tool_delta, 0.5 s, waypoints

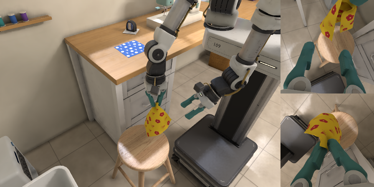R 53 470 486, 4 98 -21, -98 0 -17, 2. L 169 490 468, -71 70 -7, -10 -1 99, 43. Camera 1332, -1 66 75, 100 1 0

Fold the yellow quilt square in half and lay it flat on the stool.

R499500501500500500498 L500501500
